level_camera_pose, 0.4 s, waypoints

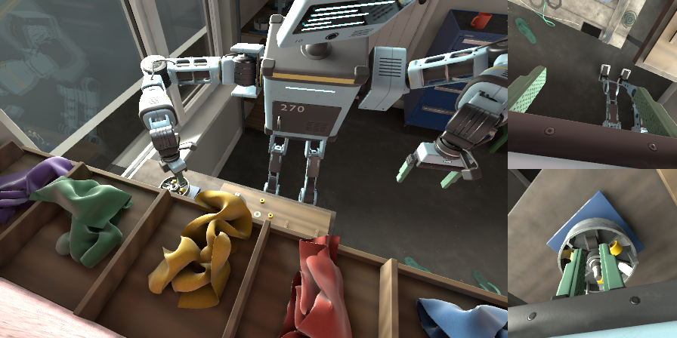R -297 755 596, 0 100 0, 66 0 -75, 19. L 477 563 430, 0 100 0, -98 0 18, 110. Base. Camera 1685, -1 76 65, 100 1 0
R426689399500600500566500425019 L619641358500600500402500518110 B500500500

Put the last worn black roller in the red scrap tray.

R426696399
